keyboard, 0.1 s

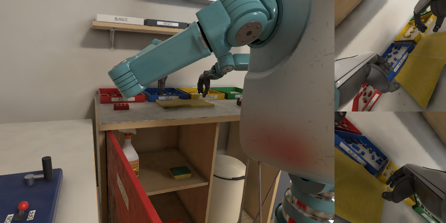R 188 198 1070, -8 97 24, -31 -26 91, 24, tips 15 27 125, 21 66 125, 4 66 125. L -18 175 982, -1 99 16, 2 16 -99, 38, tips 15 -20 125, 21 -73 125, 4 -73 125. Camera 1013, 1 27 96, 100 -5 0

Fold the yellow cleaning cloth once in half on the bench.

R> x1 L> s1 e4
